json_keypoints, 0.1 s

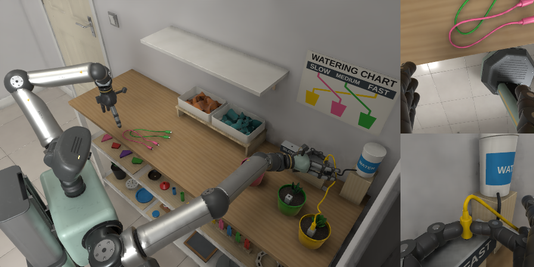R 952 -301 160, 89 -46 -7, -45 -89 2, 7, tips 0 -14 130, 23 78 145, 0 11 131, -23 78 145. L 326 455 167, 0 0 -100, 0 -100 0, 126, tips 0 76 145, 23 -74 147, 0 -74 147, -23 -74 147. Base. Camera 86 -764 1107, 38 63 -68, 85 -53 -3
{"right": {"points": [845.2, -246.8, 168.9, 957.9, -289.4, 159.6, 945.5, -313.6, 160.2], "thumb": [0.0, -14.3, 129.9], "index": [23.0, 77.6, 145.4], "middle": [0.0, 10.5, 131.4], "ring": [-23.0, 78.1, 144.6]}, "left": {"points": [326.5, 455.1, 287.4, 326.4, 381.8, 167.5, 326.4, 527.9, 167.2], "thumb": [0.0, 75.7, 144.9], "index": [23.0, -74.1, 146.5], "middle": [0.0, -74.1, 146.5], "ring": [-23.0, -74.1, 146.5]}, "base": [0.0, 0.0, 0.000]}

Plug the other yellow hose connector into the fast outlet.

{"right": {"points": [845.1, -246.7, 162.5, 956.3, -292.0, 152.8, 947.2, -309.8, 153.2], "thumb": [0.0, -3.6, 123.3], "index": [23.0, 77.5, 145.5], "middle": [0.0, -6.5, 120.7], "ring": [-23.0, 78.4, 144.6]}, "left": {"points": [327.2, 454.8, 287.5, 326.9, 381.5, 167.6, 326.9, 527.6, 167.3]}, "base": [0.0, -0.1, 0.000]}
